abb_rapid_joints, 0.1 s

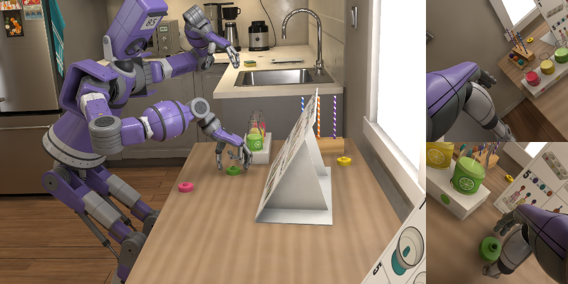R joints 97 57 -64 111 -125 66 -142, 569 -199 28, 1 0 -100, 97 26 1, 66, tips 15 6 125, 24 88 126, 7 87 126, -10 40 66. L joints 127 55 -43 125 84 -115 61, 434 210 296, 0 0 -100, -100 0 0, 96, tips 15 12 123, 21 -106 124, 4 -106 125, -13 -107 122. Torso joints 305. Base. Camera 953 -1632 548, -29 92 -28, 96 28 -6
T_ROB_R: MoveAbsJ [96.9,57.1,-64.5,110.6,-124.9,66.4,-142.4], vmax, fine, tool0;
T_ROB_R: g_MoveTo 66.0;
T_ROB_R: Set_thumb [14.6,6.4,124.5];
T_ROB_R: Set_index [24.2,87.6,125.6];
T_ROB_R: Set_middle [6.6,87.2,125.5];
T_ROB_R: Set_ring [-9.9,40.1,65.8];
T_ROB_L: MoveAbsJ [127.2,55.4,-42.6,125.1,84.3,-115.2,60.5], vmax, fine, tool0;
T_ROB_L: g_MoveTo 96.0;
T_ROB_L: Set_thumb [15.0,12.0,123.1];
T_ROB_L: Set_index [21.1,-105.7,124.2];
T_ROB_L: Set_middle [4.0,-106.2,125.3];
T_ROB_L: Set_ring [-12.5,-106.9,121.5];
Set_torso [305.0];
Set_base [0.0,0.0,0.0];

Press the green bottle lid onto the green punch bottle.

T_ROB_R: MoveAbsJ [96.2,57.0,-64.7,110.4,-125.7,65.7,-142.3], vmax, fine, tool0;
T_ROB_R: Set_thumb [14.6,6.7,124.5];
T_ROB_R: Set_index [24.2,87.2,125.6];
T_ROB_R: Set_middle [6.5,86.9,125.5];
T_ROB_R: Set_ring [-9.9,40.1,65.9];
